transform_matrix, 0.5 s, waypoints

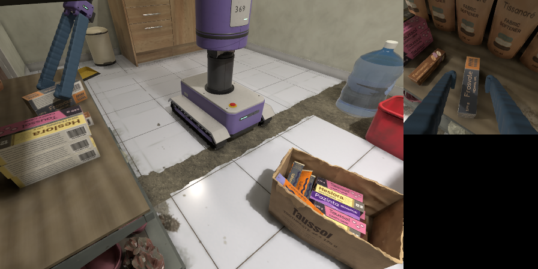R 137 -845 529, 25 -59 -77, -92 -40 0, 85. Camera 936 -778 825, -64 43 -63, 57 82 -1
matrix: 0.305 -0.918 0.254 0.137 -0.703 -0.397 -0.590 -0.845 0.643 0.002 -0.766 0.529; gripper: 0.085

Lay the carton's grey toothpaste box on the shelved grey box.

matrix: 0.304 -0.919 0.251 0.133 -0.700 -0.394 -0.595 -0.834 0.646 0.005 -0.763 0.545
